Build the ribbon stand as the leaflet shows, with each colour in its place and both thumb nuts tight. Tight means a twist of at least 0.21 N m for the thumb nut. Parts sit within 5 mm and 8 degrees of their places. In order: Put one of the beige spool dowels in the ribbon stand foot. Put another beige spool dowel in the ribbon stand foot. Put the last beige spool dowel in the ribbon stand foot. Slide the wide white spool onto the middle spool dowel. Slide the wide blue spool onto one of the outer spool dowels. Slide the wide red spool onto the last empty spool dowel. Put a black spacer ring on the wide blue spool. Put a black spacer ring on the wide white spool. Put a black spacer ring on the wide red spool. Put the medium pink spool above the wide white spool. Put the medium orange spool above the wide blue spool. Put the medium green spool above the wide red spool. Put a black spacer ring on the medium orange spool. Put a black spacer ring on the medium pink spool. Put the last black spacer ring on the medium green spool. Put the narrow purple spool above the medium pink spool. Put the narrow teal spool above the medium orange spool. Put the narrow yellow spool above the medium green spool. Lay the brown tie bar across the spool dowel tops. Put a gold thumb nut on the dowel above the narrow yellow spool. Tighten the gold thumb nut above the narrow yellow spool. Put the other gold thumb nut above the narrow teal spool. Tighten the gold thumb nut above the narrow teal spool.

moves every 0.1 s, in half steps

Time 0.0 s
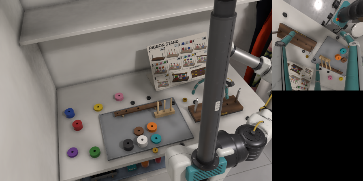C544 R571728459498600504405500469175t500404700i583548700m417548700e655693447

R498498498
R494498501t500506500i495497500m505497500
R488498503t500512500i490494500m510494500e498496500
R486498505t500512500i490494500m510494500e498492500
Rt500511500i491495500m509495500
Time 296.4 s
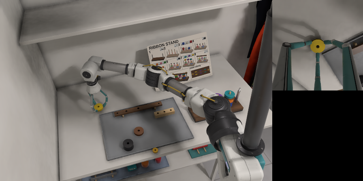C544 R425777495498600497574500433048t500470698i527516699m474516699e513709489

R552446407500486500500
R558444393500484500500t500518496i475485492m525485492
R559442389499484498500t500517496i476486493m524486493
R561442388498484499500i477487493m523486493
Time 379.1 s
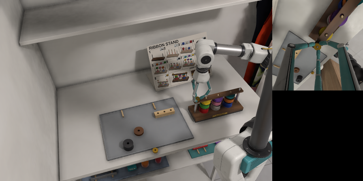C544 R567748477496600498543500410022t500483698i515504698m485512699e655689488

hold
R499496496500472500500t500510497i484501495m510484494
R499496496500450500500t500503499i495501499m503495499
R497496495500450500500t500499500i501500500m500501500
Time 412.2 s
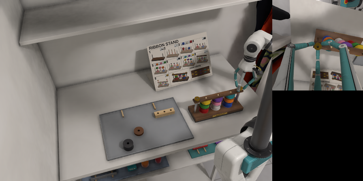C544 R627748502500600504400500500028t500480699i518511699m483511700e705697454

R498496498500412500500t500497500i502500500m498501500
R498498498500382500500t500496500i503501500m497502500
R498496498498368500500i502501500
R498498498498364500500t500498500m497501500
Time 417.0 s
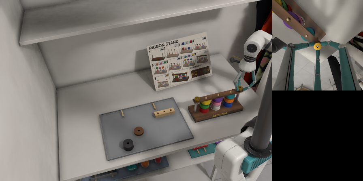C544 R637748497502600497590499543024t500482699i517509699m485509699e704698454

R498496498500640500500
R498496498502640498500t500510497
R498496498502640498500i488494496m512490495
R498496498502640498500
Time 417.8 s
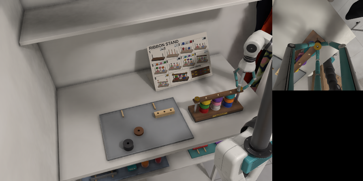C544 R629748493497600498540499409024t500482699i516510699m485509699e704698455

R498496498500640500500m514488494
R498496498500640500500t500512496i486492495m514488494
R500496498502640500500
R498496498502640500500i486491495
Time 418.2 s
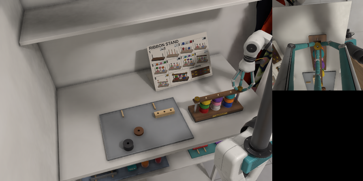C544 R626748496496600501463500407024t500482699i516510699m485509699e704697454

R499496496502640498500m515487494
R499496496500642500500
R499496496500642500500
R501494496500642500500
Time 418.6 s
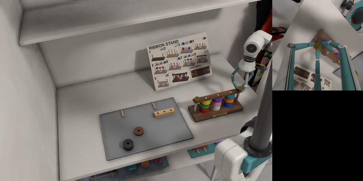C544 R626748500499600504407500462023t500482699i516509699m485509699e704697454

R501496496500632500500
R501496496500596500500
hold
hold
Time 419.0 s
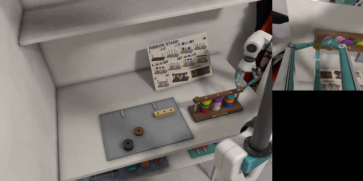C544 R628748502500600504401500513023t500482699i516510699m485509699e705697454

hold
hold
hold
R499496496500486498500t500506498i493495497m508493497
R499496496500476498500t500501500i500500501m500500501
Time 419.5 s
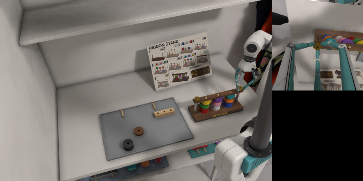C544 R628748502500600504401500512024t500482699i516510699m484509699e705697454

R499496496500476500500t500499500i501500500m499500500
R498498498500478500500t500498500i501500500m499501500
R498498498500450500500i502500499m499501499
R498498498500412500500t500497500i502501500m499501500
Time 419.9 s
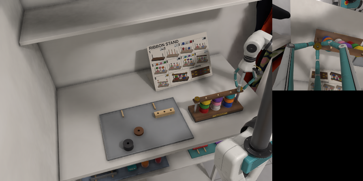C544 R627748502500600504400500496028t500480699i518511699m482510700e704697455

R498498498500382500500i503501500m498502500
R498498498500368500500t500498500i501501500
R498498498500364500500i501501500m497502500
R498498498498362500500t500499500i501500500
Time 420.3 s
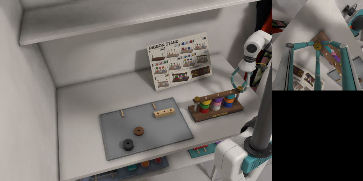C544 R626748499498600503420500440033t500477699i520512699m480512700e704698454

R499498496498362500500t500499501
R499496496500362500500t500499501
R498496498500362500500t500499500
R498496498500364500500
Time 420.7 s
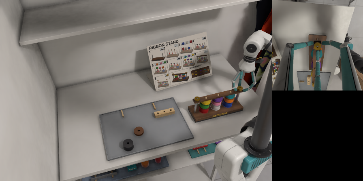C544 R627748494496600500496499400036t500476700i521512699m478513700e704698455

R498498498500364500500
R498498498500364500500i501501500
R498498498500362500500e507490495
R498496498500362500500
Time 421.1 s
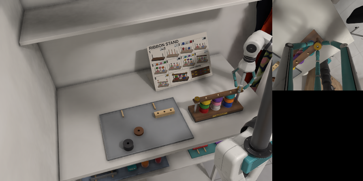C544 R631748493498600497567499426037t500475699i521513699m478513700e704698455

R498496498500362500500
R499498496500362500500
R499498496500362500500
R499498496498362500500
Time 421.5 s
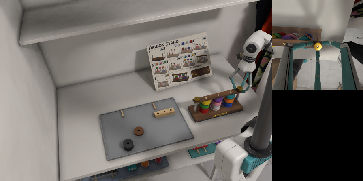C544 R635748494501600496600499495037t500475699i522513699m478513700e704697454

R498496498498362500500
R498496498498362500500
R498496498500364500500
R498496498500364500500
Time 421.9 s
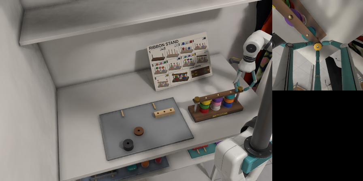C544 R637748498504600497574499567037t500475699i522513699m478513700e704697455

R500498498500364500500
R500498498498362500500
R500498498498362500500
R499496496498362500500
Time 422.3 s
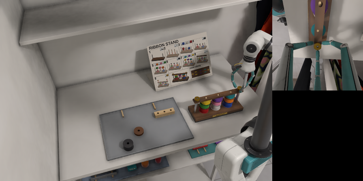C544 R636748502505600500515499599037t500475699i522513699m478513700e704698455

R498496498500362500500
R498496498500370500500
R498498498500406500500
R499498496500448500500
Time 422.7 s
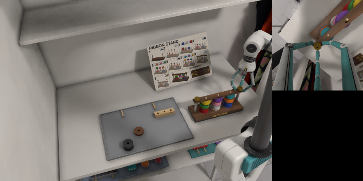C544 R632748504503600503438500578037t500475699i522513699m478513700e704698455

hold
Rt500502500i498499500m503498499
Rt500504500i497498500m505497499
Rt500504500i497498500m504497500
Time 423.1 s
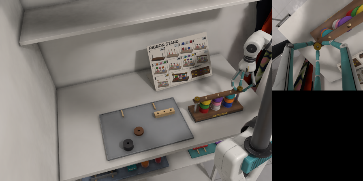C544 R631748504503600503431500573032t500477699i520512699m481511699e704698454

Rt500504500i497498500m503498500
Rt500504500i497498500m503498500
Rt500504500i497498500m500500501
R498496498500508500500t500501500i499500500m501499500
R498498498500544500500t500505498i493496498m508495497
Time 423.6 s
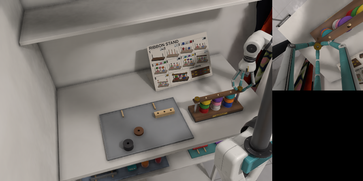C544 R631748503503600503432500573027t500481700i517510699m482510700e704698454

R498498498500588500500t500509497i488493496m514492495
R498498498500620500500m512492495
R498496498502634500500
R498496498502638500500t500509497i488495496
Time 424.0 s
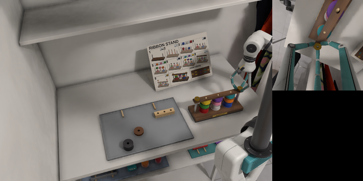C544 R634748503504600501482500598024t500482699i517509699m485510699e704698455

R498496498502640500500i487495496m511491496
R498496498500642500500
R498496498500642500500i487494495m512491495
R498496498500640500500t500510497
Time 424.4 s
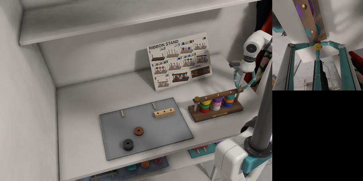C544 R636748500504600498550500587024t500482699i516509699m484510699e704698455

R499496496502640500500i486493495m513490495
R499496496502640498500
R499496496502640498500e505492497
R499496496500640500500t500511497i485493495m514490495
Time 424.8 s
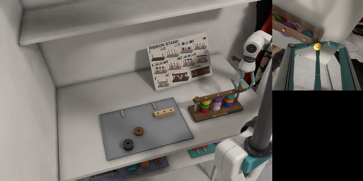C544 R636748496502600496597499525024t500482699i516509699m485510699e704698455

R498496498502642500500
R499496496502642500500m514489494
R498496498502642500500t500512496i484492494
R498496498500640500500m514488494
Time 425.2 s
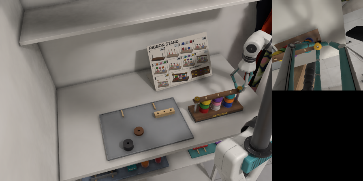C544 R632748493498600497580499439024t500482699i516509699m485510699e704697454

R498496498500640500500m515488494
R498496498500640500500
R499496496502640498500
R499496496502640498500
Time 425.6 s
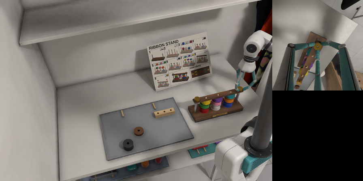C544 R628748494497600499512499401024t500482699i516510699m485509699e704698454

R499496496502640500500
R498496498500642500500
R498496498500642500500
R498496498500642500500
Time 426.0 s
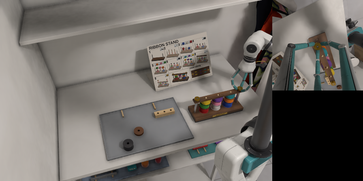C544 R626748497497600502437500422023t500482699i516509699m485509699e704698454

R498496498502640500500
R498494498502640500500
R498494498502632500500
R498496498500596500500
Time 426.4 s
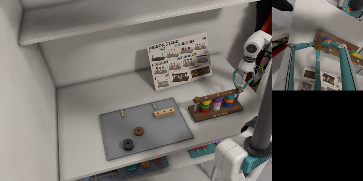C544 R627748501500600504401500490023t500482699i516509699m485509699e704698454

R498496498500554500500
hold
Ri484491494m514487493
hold
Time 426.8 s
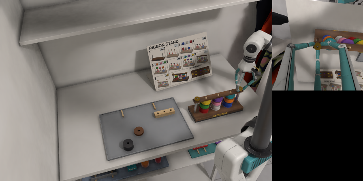C544 R628748502501600504401500513023t500482699i516509699m485509699e704698454

hold
R499494496500486500500t500506498i492496497m507494497
R499494496500476500500t500501500i500501500m500501500
R499494496500476500500t500499500i501501500m499501500
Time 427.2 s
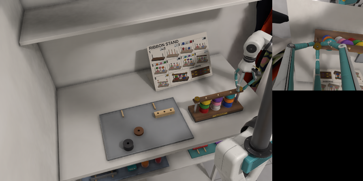C544 R627748502500600504400500508025t500481699i516510699m484509699e704698454

R499494496500478500500t500499500i501501500m499501500
R498494498500450500500t500498500i502500500m499501500
R498496498500412500500t500498500i502501500m498501500
R498496498500382500500t500497500i502501500m498501500
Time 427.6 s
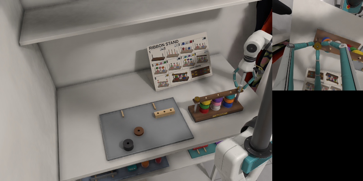C544 R627748501499600504402500482030t500478699i519511699m482511699e704698455

R498498498500368500500
R498498498500364500500i501501500m498501500
R498498498500364498500t500499500i502501500m498501500
R499498496500364498500
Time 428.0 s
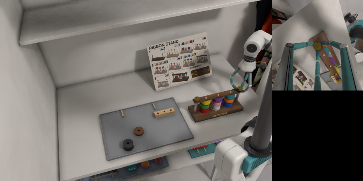C544 R626748497497600502441500419035t500476699i520512699m479512699e704698455

R499498496500362500500
R499496496500362500500
R500496498500362500500
R498496498500362500500t500499500
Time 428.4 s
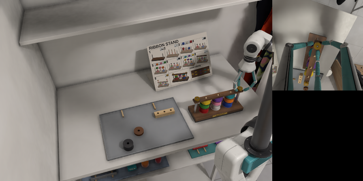C544 R628748493497600499515500401037t500476699i521513699m479512699e704698455

R498496498498362500500
R498498498498362500500
R498498498500364500500
R498498498500364500500
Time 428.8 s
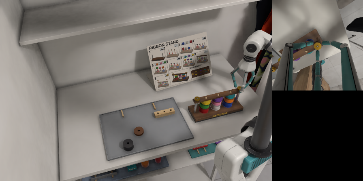C544 R632748493498600496575499433037t500475699i521513699m479512699e704699455

R499496496500364500500
R499496496500362500500
R498496498500362500500
R498496498500362500500
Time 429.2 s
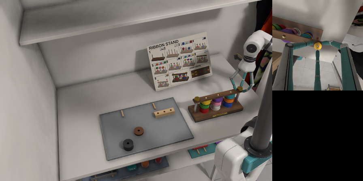C544 R636748495502600496599499515037t500475699i521513699m479512699e704699455

R498498498498362500500
R498498498498362500500
R498498498498362500500
R500498498500362500500e505488495
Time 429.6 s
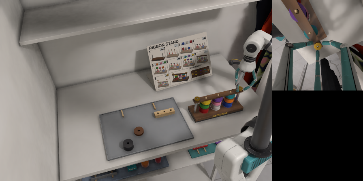C544 R637748499504600498560499580037t500475699i521513699m479512699e704699455

R499498496500362500500
R498496498500364500500
R498496498498364500500
R498496498498364500500
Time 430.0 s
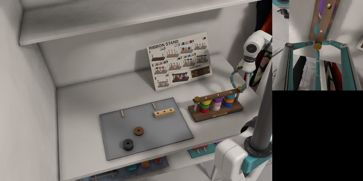C544 R634748503505600501486500599037t500475699i521513699m479512699e704698455

R498498498498370500500
R499496496500406500500
R499498496500448500500
hold
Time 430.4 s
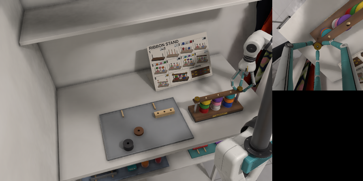C544 R631748503503600503433500574037t500475699i521513699m479512699e704698455

R498498498500494500500t500502500i499499500m502499500
Rt500504500i497498500m504498500
Rt500504500m504498500
Rt500504500i497498500m504498500
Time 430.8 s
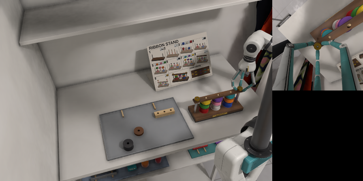C544 R631748503503600503431500573031t500478699i519511699m481511699e704698455

Rt500504500i497498500m504498500
Rt500504500i497498500m500499500
Rt500499500i501500500
Rt500505498i493496498m509495497
Rt500510496i487493495m516491494
Rt500509498i489494497m512493496
Rt500510498i488493496m513492496
Rt500510497i487493495m515491495
hold
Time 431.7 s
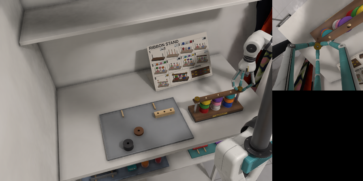C544 R631748503503600503431500573024t500482699i516509699m484509699e704698455

R498496498500526500500
R498496498500570500500
R498496498502610500500
R498496498502634500500i486495496m514490495
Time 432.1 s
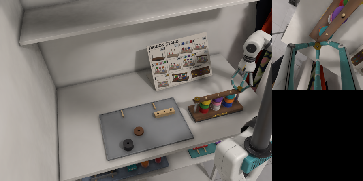C544 R633748503504600502456500590024t500482699i517508699m485510699e704699455

R498496498502644500500
R498496498502646500500
R498496498502646500500
R499496496502646500500t500510497i485494495m515489494
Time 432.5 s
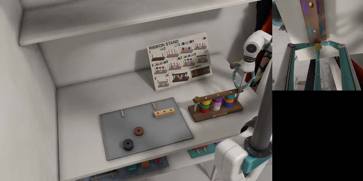C544 R636748501505600499535499594024t500482699i516509699m484509699e704699455

R499496496500646500500i486495495m514490494
R501496496500648500500
R501496496500648500500i485495495
R499496496502648500500
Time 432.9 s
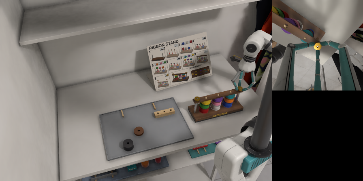C544 R636748496502600496596499527024t500482699i516509699m485509699e704699455

R499496496502634500500i484494495m514489494
R499496496502610500500t500512496i482493494m516488493
R499496496500590500500t500514496i480492493m518486492
R499496496500578500500t500515495i479492492m520486491
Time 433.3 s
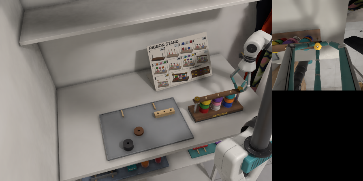C544 R634748493499600496593499464023t500482699i516509699m484509699e704699455

R499496496500574500500
R499496496500572500500
R499494496500572498500
R499494496500572498500
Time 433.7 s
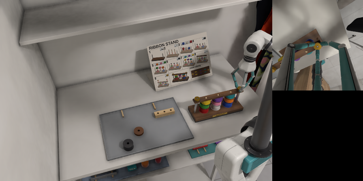C544 R632748493498600497571499430023t500482698i516508699m484509699e704699455

R499496496500572500500
R499496496502572500500
R499496496502572500500t500509498i486496496m513490495
R497494495500572500500t500511497i484495495m516489494
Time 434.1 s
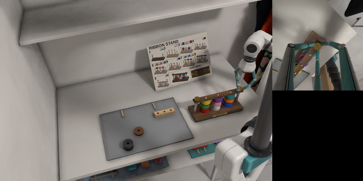C544 R629748493497600498537500407024t500482699i516509699m484509699e704699455

R497494495500572500500t500510497i486496495m514490494e505490497
R498496498500572500500m514490495
R498494498500572500500t500512497i483495495m515489494
R499496496500572500500t500510497i485496495m513490495
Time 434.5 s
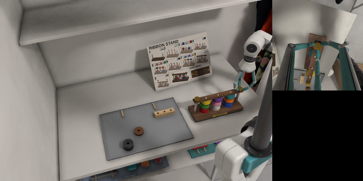C544 R628748494496600500496499400024t500482699i516509699m484509699e704698454

R497496495500572500500
R497496495500572498500
R496496497500572498500
R498496498500572500500t500512496i483494494m515488493
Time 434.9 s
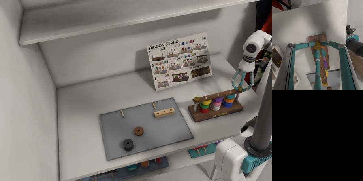C544 R626748496497600501462500408024t500482699i516509699m485509699e704698455

R498496498502572500500t500514496i481493494m517486493
R501496496502572500500t500516495i481490493m517484492
R501496496502572500500m516484492
R501494496500572500500m515483493
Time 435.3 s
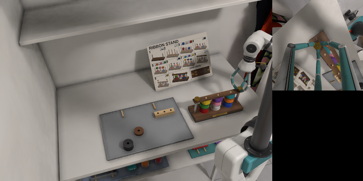C544 R626748498498600503425500434023t500482699i516508699m488511699e704698455

R501494496500566500500t500515495m514482493
R501496496500550500500i479493493m513480493
R501496496500538500500m512478492
R501496496500528500500
